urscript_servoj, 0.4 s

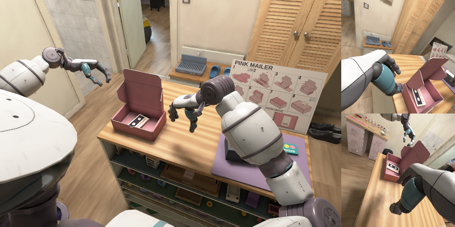R joints 82 44 -45 117 82 -79 -8, 633 -80 1049, 1 3 -100, 36 93 3, 77, tips 22 10 153, 30 107 155, 6 107 154. L joints 73 68 -37 88 118 -62 16, 743 394 1084, -17 -77 -61, -98 15 9, 34, tips 21 -31 153, 30 -85 155, 6 -85 154. Torso joints 451. Base. Camera 78 -266 1649, 67 29 -68, 38 -93 -3
servoj([1.4247, 0.7690, -0.7771, 2.0458, 1.4276, -1.3868, -0.1429]) # right
rq_move(90) # right
set_thumb([0.022, 0.010, 0.153]) # right
set_index([0.030, 0.107, 0.155]) # right
set_middle([0.006, 0.107, 0.154]) # right
servoj([1.2744, 1.1886, -0.6495, 1.5369, 2.0536, -1.0787, 0.2849]) # left
rq_move(182) # left
set_thumb([0.021, -0.031, 0.153]) # left
set_index([0.030, -0.085, 0.155]) # left
set_middle([0.006, -0.085, 0.154]) # left
set_torso([0.451])
set_base([0.000, 0.000, 0.0000])

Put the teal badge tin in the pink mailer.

servoj([1.3733, 0.9261, -0.7056, 2.0150, 1.4102, -1.3343, -0.0888]) # right
set_thumb([0.022, 0.009, 0.153]) # right
set_index([0.030, 0.106, 0.155]) # right
set_middle([0.006, 0.108, 0.154]) # right
servoj([1.2763, 1.1881, -0.6498, 1.5368, 2.0529, -1.0807, 0.2858]) # left
rq_move(183) # left
set_thumb([0.021, -0.031, 0.154]) # left
set_middle([0.006, -0.086, 0.154]) # left
set_base([0.000, 0.000, -0.0003])
